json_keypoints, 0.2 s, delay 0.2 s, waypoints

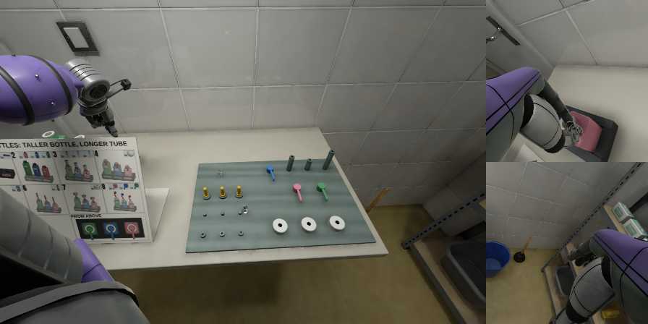R 438 -399 408, 0 0 -100, 100 0 0, 96, tips 15 -12 123, 21 106 124, 4 106 125, -13 107 122. L 282 706 172, -1 -3 -100, 1 -100 3, 4, tips 15 -33 124, 16 -59 125, 6 -45 63, -11 -42 56. Base. Head 37 46. Camera 134 49 556, 56 42 -72, 60 -80 0
{"right": {"points": [438.4, -399.6, 528.2, 380.5, -399.5, 408.2, 496.5, -399.5, 408.3], "thumb": [15.0, -12.0, 123.1], "index": [21.1, 105.6, 124.2], "middle": [4.0, 106.2, 125.3], "ring": [-12.5, 106.7, 121.6]}, "left": {"points": [283.3, 709.9, 292.1, 281.7, 694.0, 172.5, 281.6, 717.6, 171.7], "thumb": [15.4, -33.2, 124.1], "index": [15.9, -58.9, 125.2], "middle": [6.3, -44.8, 62.9], "ring": [-10.7, -42.3, 56.4]}, "base": [0.0, 0.0, 0.000], "head": [0.648, 0.797]}

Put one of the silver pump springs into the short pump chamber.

{"right": {"points": [438.6, -399.6, 528.3, 380.6, -399.6, 408.3, 496.6, -399.6, 408.3]}, "left": {"points": [264.3, 740.8, 299.0, 263.2, 728.1, 179.3, 262.6, 748.1, 178.8], "thumb": [16.4, -40.0, 122.4], "index": [16.8, -52.2, 122.8], "middle": [6.3, -44.8, 62.7], "ring": [-10.7, -42.4, 56.4]}, "base": [-0.4, 0.5, 0.000]}
